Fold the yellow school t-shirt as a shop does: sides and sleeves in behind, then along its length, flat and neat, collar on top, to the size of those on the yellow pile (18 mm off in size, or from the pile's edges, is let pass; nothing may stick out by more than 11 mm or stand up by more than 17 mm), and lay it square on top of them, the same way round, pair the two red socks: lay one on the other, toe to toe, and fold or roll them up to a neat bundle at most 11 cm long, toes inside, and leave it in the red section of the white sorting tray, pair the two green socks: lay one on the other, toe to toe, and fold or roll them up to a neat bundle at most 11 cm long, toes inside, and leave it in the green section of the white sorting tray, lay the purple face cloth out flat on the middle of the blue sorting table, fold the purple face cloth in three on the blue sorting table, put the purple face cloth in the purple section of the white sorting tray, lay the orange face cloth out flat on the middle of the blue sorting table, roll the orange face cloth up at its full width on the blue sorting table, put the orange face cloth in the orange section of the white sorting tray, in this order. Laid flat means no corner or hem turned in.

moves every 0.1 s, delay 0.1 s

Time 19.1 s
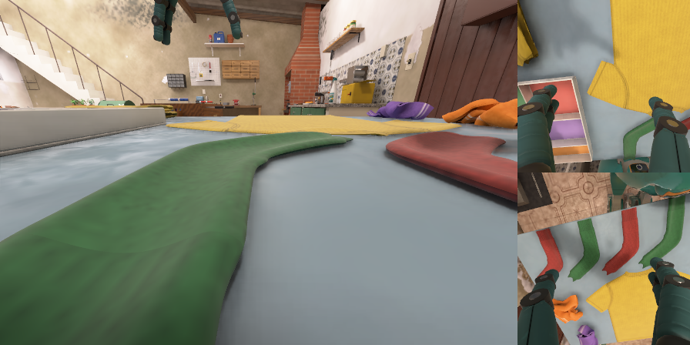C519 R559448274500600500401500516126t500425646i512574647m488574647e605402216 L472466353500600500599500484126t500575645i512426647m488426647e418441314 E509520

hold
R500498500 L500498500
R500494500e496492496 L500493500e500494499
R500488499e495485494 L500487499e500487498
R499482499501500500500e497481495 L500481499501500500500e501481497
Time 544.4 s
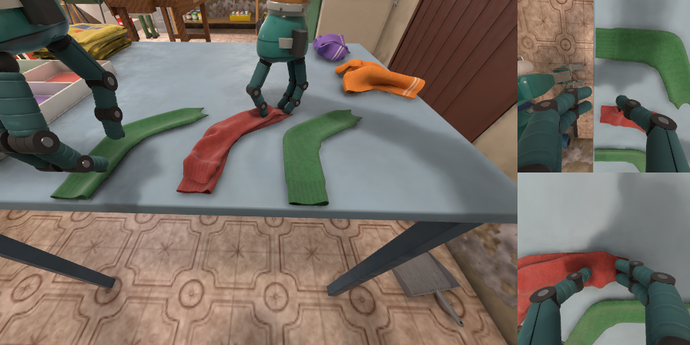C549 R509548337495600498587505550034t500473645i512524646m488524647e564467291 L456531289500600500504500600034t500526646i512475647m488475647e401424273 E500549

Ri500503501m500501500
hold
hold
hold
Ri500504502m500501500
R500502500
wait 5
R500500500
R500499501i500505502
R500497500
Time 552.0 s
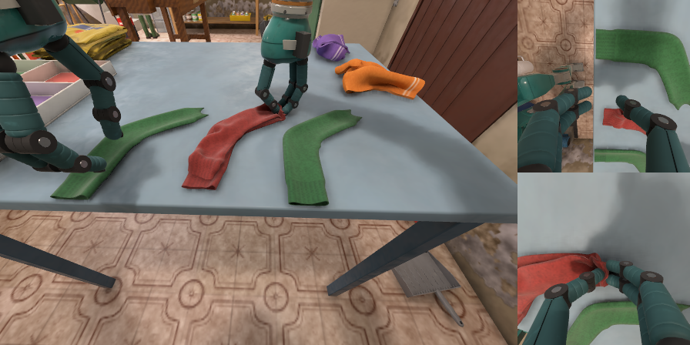C549 R510548339496600498587505549000t500493643i512510645m488510645e564467291 L456531289499600500504500600034t500526646i512475647m488475647e401424273 E500549

R497491497502500497500t500502500
R496488497502500497500
R494489497501500497500
R493490496501500497500i500497500m500498500
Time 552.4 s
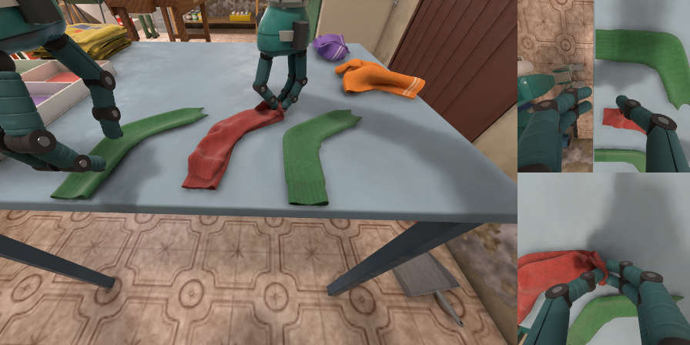C549 R509544338500600500587500550000t500493643i512510645m488509645e563463291 L456531289499600500504500600034t500526646i512475647m488475647e401424273 E500549

R492492495501500497500t500502499i500497499
R492492495501500498500i500496499
R492493495501500498500t500503499m500498499
R492495495502500497500
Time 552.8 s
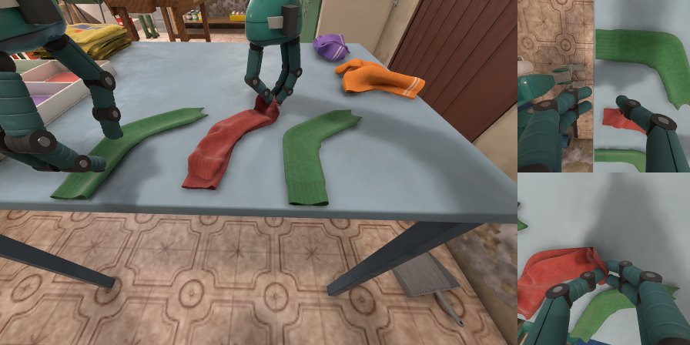C549 R506541336504600502587496549000t500493643i512510645m488509645e560461291 L456531289499600500504500600034t500526646i512475647m488475647e401424273 E500549

R491496495
R490497494501500498500m500498500
R489498494501500497500
R489499494501500497500i500496499
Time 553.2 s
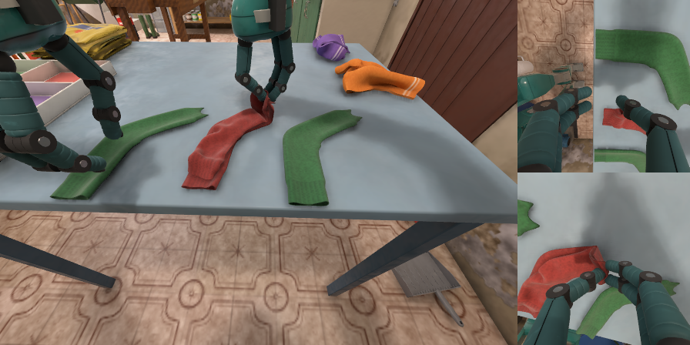C549 R502539333508600504587492549000t500493643i512510646m488509645e556459291 L456531289499600500504500600034t500526646i512475647m488475647e401424273 E500549

R488500494502500497500
R489500494m500497499
R490501493501500498500
R491503493502500497500t500504499
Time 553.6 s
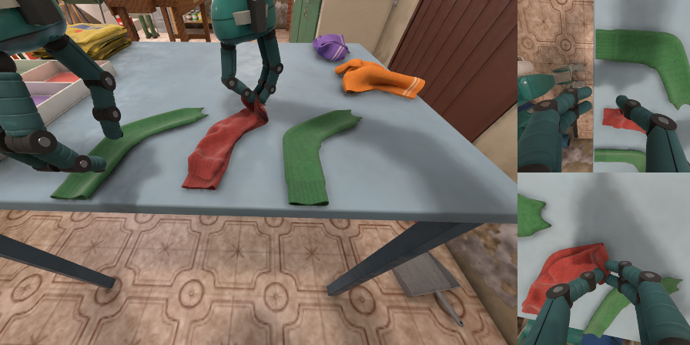C549 R497539331511599506586487549000t500493643i512510646m488508645e552459291 L456531289499600500504500600034t500526646i512475647m488475647e402424273 E500549

R490504493502500497500
R490506494502500497500
R491508495502500497500i500495498
R492509495501500497500m500497499
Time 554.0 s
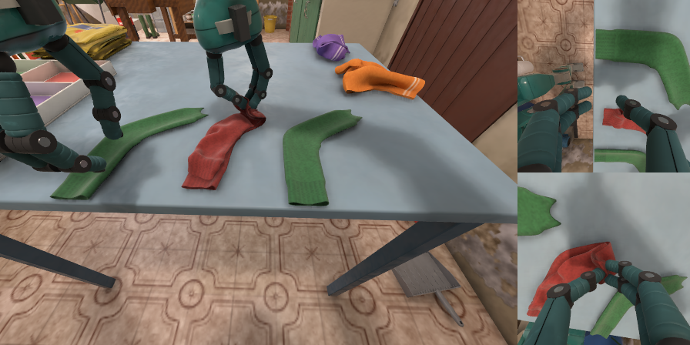C549 R493541328516598509585482549000t500493644i512510646m488508645e546460290 L456531289499600500504500600034t500526646i512475647m488475647e401424273 E500549

R494510496501500497500
R496510498502500497500
R497509499
R499506499501500499500
